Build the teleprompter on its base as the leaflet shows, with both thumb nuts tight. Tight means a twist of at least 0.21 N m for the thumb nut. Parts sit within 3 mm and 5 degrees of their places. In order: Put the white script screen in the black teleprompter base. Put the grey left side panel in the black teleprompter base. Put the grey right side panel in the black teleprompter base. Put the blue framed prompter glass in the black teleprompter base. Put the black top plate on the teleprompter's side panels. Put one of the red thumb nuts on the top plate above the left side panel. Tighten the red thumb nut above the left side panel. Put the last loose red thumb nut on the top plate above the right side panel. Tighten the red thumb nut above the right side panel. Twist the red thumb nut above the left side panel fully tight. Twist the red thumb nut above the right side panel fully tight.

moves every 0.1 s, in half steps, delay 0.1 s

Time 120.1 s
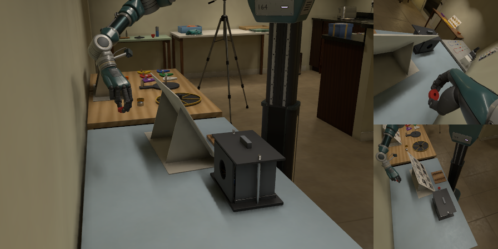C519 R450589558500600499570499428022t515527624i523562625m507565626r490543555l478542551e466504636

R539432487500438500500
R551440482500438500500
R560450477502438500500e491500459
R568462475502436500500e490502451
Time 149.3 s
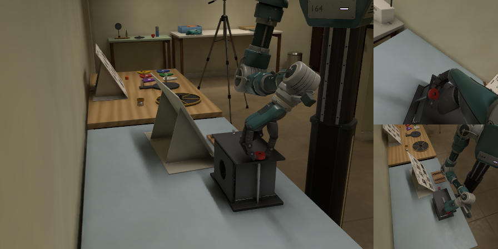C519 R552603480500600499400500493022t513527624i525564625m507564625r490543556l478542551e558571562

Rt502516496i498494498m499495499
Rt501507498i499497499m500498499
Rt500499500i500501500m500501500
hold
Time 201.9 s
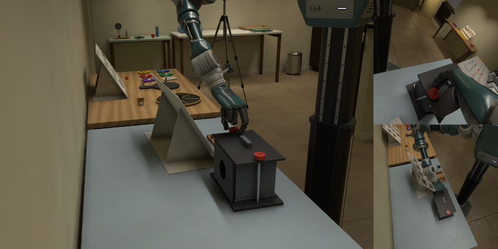C519 R541603531499600500583501444037t515521624i524572625m507572626r490540566l478539560e504506602

R504498498500384498500
R504500500502378500500
R504500502502378500500e478534403
R504500502502378502500
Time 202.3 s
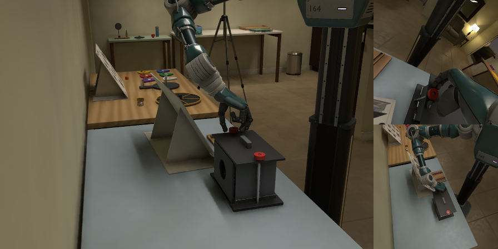C519 R541603530500600500598500522037t515521624i524572625m507572626r490540566l478539560e499514586

R504498500502378502500
R504500500502378504500
R502500502502378504500e499516410
R502500502502378502500
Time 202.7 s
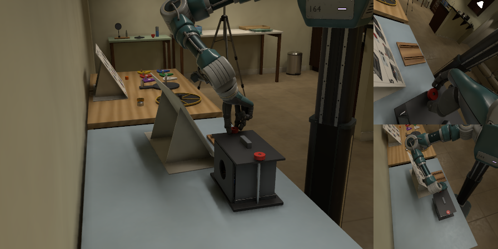C519 R541603530500600500548500588037t515521624i524572625m507572626r490540566l478539560e498519567

R502500500502378502500
R504500500502408502500
R504500500500454502500
hold
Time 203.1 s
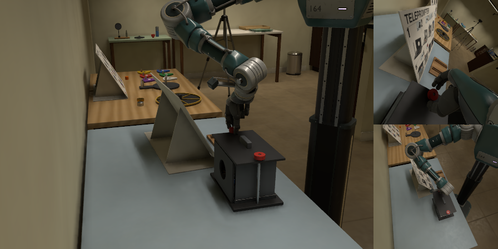C519 R541603531500600501478499597037t515521624i524572625m507572626r490540566l478539560e499520556

R502502500500498502500
hold
Rt500501500i500499500m500499500
Rt500505500i500495500m500494500
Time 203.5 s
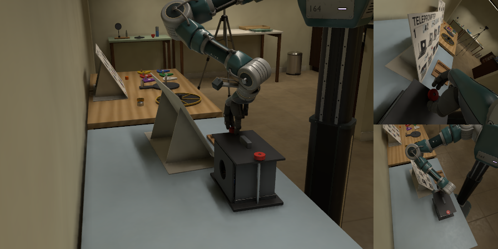C519 R541603531500600501476499597037t515521624i524572625m507572626r490540566l478539560e499520556

R504498500i500495500
Rt500505500i500494500m500494500
Rt500504500i500494500m500494500
Rt500499500i500494500m500494500
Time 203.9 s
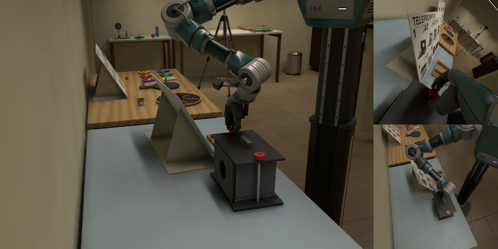C519 R541603530500600501476499597026t515525625i524566626m507566626r490540566l478539560e499520556

Rt500504499i500498499m499497499
Rt500511497i499496498m499496497r500501498l501500498
Rt501518495i499494497m499493496r500500497
R504500500498530500500t502519495i499492498r500500497l501501497
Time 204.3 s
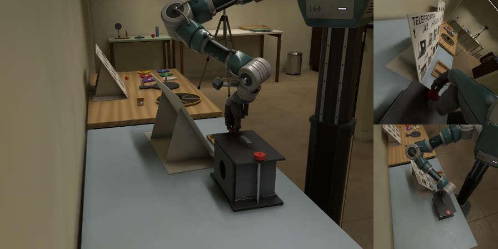C519 R541603531500600501476499597024t515526624i524565625m506564625r490540565l479539558e499520556

R502498500496576500500t502517496m500492497r500500497
R502498500496610500500m500491497r500500497l501500498
R502498500498620498500r500500497l500500498e496486577
R502500498498622498500r500500497l500500498
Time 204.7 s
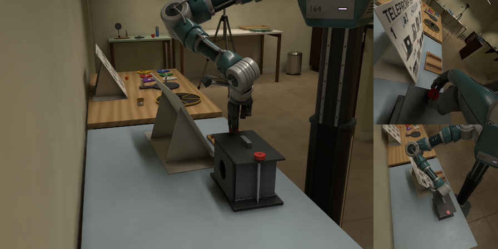C519 R541603530499600500530501596023t515527624i524564625m506564625r490540561l479540556e498519567

R502500498498622498500
R502498498498622498500i498491497r500501497l500501498
R502500500498622500500e512466599
R502500500498622500500
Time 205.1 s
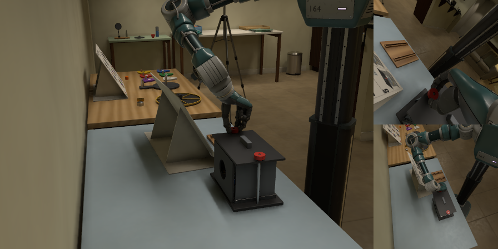C519 R541603530500600500587500550023t515527624i524565625m506564626r490540559l479540553e499517581

R500500498496622500500r500501499l500501498
R500500500496620500500
R500500500496618500500
R500500500498600500500r499501499
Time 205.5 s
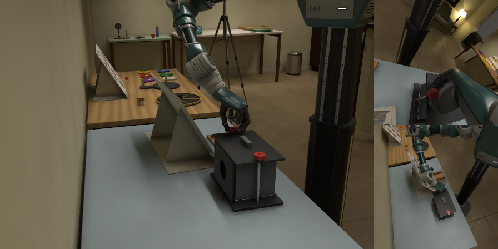C519 R541603530500600500591501458022t515527624i524565625m506564626r490542557l478542551e504507603

R500500500498574500500
R500502500498552500500
R500502500498544502500
R500502500500544502500
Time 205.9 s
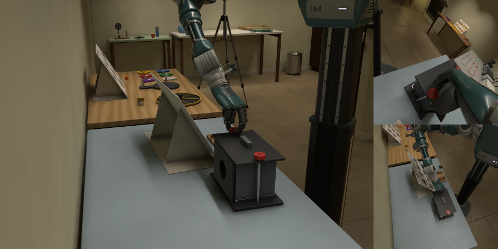C519 R541603530500600500559500419022t516528624i524565625m506564626r490542556l478542551e507503609

R502502500500544502500
R502502500498544500500e518506525
R502502500498544500500
R502502502500546502500
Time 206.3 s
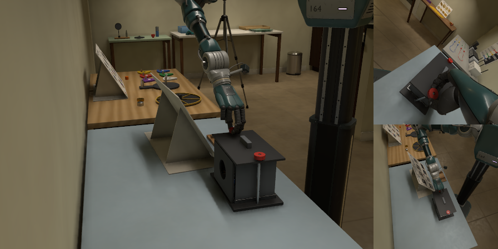C519 R541603530500600500532500405022t516527624i524565625m506564625r490542556l478542551e510504613

R502502500500546502500
R500502500500546502500
R500502500500562500500
R502502500500586500500
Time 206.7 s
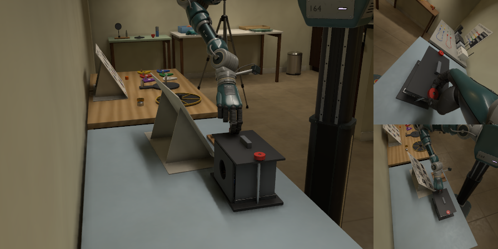C519 R541603530500600500499500400022t516528624i524565625m506564625r490542556l478542551e513508616

R502502500498604500500
R502502500498616502500
R502502500500620502500
R502502500500622500500
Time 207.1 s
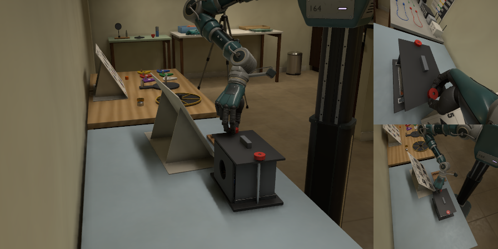C519 R541603530500600499432499427022t516527624i524565625m506563625r490542556l478542551e523527617

R504502500500600500500t500517495m500494497r500501500
R504502500502556500500
hold
R502502500502502500500
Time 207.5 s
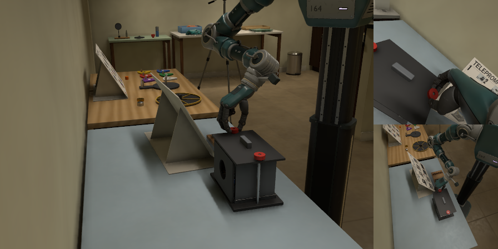C519 R541603530500600499403500475022t515527624i524564625m506564625r490543556l478542551e534543613

hold
Rt501509498i499495499m500496499
Rt500501500i500499500m500499500
Rt500499500i500501500m500501500
Rt500499500i500502500m500502500
Rt500499500i500502500m500502500
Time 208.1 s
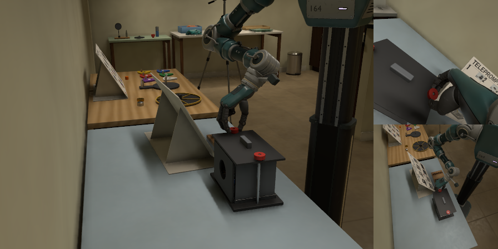C519 R541603530500600500403500475025t515525625i524566625m507565625r490543556l478542551e534543613

Rt500498500i500503500m500503500
Rt500495500i500505500m500506500r500499502l500499501
Rt500497500r500500504l501498505
R502500498m500504500r500499504l500499504
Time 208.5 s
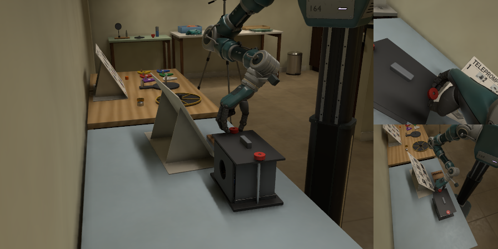C519 R541603530500600500403500475035t515521625i524571625m507571625r490542558l478540553e534543613

Ri499501500r500497504l501498504
R502500498500480502500r500498504l501498503
R500500498500434502500r500499505l501499503
R500500498502396502500r500501503
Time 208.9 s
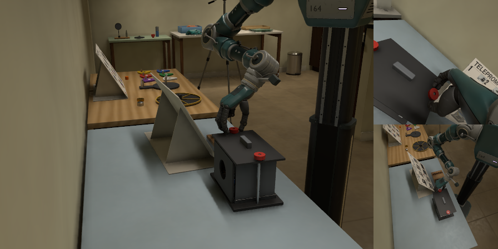C519 R541603530499600500410499457036t515521625i523572625m507572625r490540564l479538557e530537615

R500498500502380500500r500500502l500500501
R502498500500382500500l500500501
R502498500500388498500
R504498500502398498500l500501501
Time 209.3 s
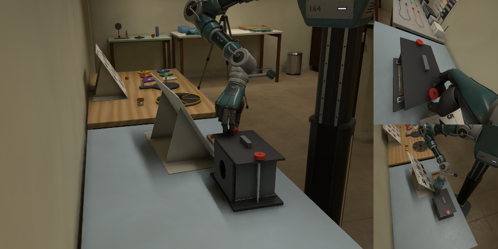C519 R541603530499600500469500405036t515521625i523572625m507572625r490540566l479538559e516513617

R502496500500420498500
R502496498500440500500
R502498498500450500500
R502500498500452500500
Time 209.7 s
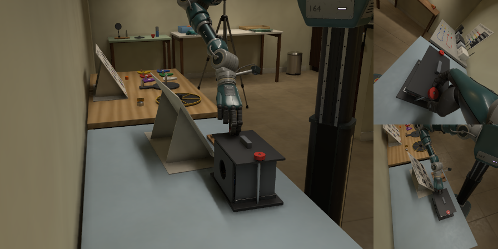C519 R541603530499600500517501401036t515521625i523572625m507572625r490540566l478539560e511506614

R502498498500454498500
R502498500500454500500e482486477
R502498500500456500500
R502500500500456500500e482490477
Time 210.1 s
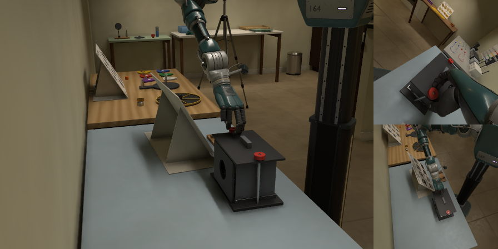C519 R540603530499600500547500412036t515521625i523572625m507572625r490540566l478539560e508503611

R506500500500454500500
R506498498500454500500
R508498497500444500500
R506498498500422500500
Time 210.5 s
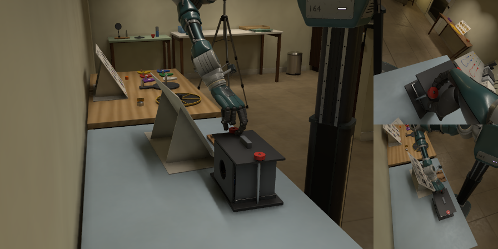C519 R541603530499600500574500432036t515521625i523572625m507572625r490540566l478539560e505504606

R506498498502400500500
R506498498502388500500
R504498498502382500500e475540416
R504500500502378502500
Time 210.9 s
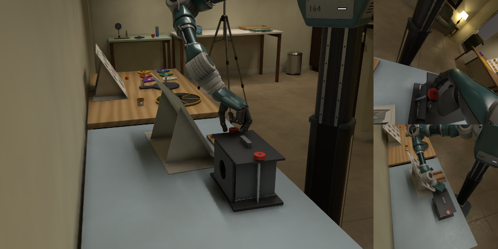C519 R541603530500600499600500501036t515521625i523572625m507572625r490540566l478539560e501512593

R504500502502378502500
R504500502502378502500e486528403
R502500502502378504500
R502500500502376504500
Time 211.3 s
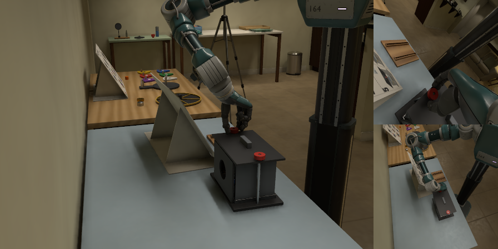C519 R541603530501600499565500576036t515521625i523572625m507572625r490540566l478539560e498518574

R502500500502378504500e501514414
R502500500502378504500
R502500500500388504500
R502500500500430502500
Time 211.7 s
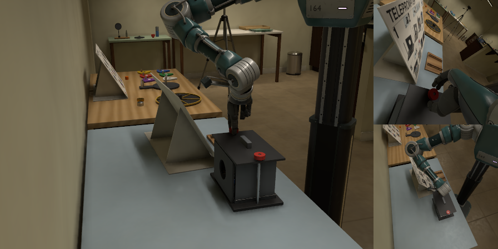C519 R541603530500600500487500599036t515521625i523572625m507572625r490540566l478539560e499520558

R502500500500472502500
hold
hold
Rt500504500i500497500m500496500
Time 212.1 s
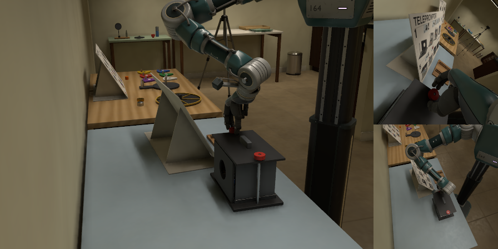C519 R541603530500600500475500597036t515521625i523572625m507572625r490540566l478539560e499520556

Rt500506500i500495500m500495500
Ri500495500m500495500
Rt500505500i500495500m500495500
Rt500505500i500495500m500497500
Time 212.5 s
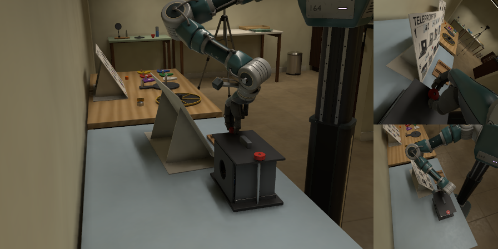C519 R541603530500600500475500597026t515527625i523566625m507567626r490540566l478539560e499520556

Rt501500500i500497500m500500499
Rt501507498i500497499m500496498l501500499
Rt501514496i499495498m499493497r500500497l501500497
R504500500500512500500
R504500502500552500500r500500497l501500497
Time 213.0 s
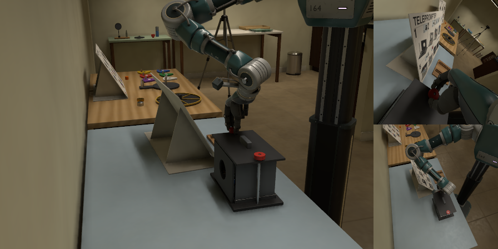C519 R541603530500600500478500597023t515528624i524565625m506566625r490540563l479539557e499520557

R504498504500594498500t501511497i499494498r500500497l501500498
R504498504498618498500l500500498
R504498502498622500500t501513496r500500497l500500498e496484581
R504498500498622500500t501516495i499493498m500494498l500500498
